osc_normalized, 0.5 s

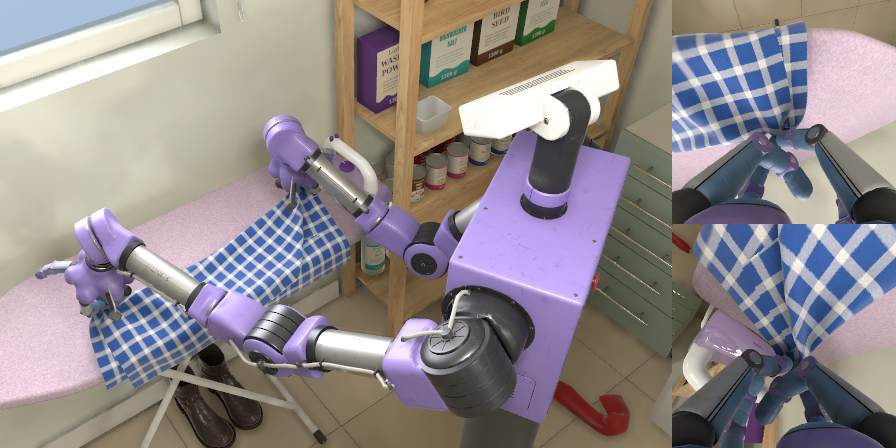R 632 -328 90, 11 -45 -88, 90 -33 28, 0, tips 0 3 170, -26 0 113, 0 19 181, -59 0 179. L 853 200 79, 34 -1 -94, -13 99 -6, 0, tips 0 -2 171, -25 0 114, -1 -17 181, -139 0 161. Camera -71 834 1255, 34 -64 -69, -89 -45 -2

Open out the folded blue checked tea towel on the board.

[0.394, -0.197, -0.237, -0.161, 0.224, -0.055, 1.00, 0.000, 0.000, 0.000, 0.000, 0.000, 0.000, 0.000, 0.000, 0.000, 0.000, 0.000, 0.000, 0.298, -0.158, -0.152, -0.026, -0.158, -0.002, 1.00, 0.000, 0.000, 0.000, 0.000, 0.000, 0.000, 0.000, 0.000, 0.000, 0.000, 0.000, 0.000]
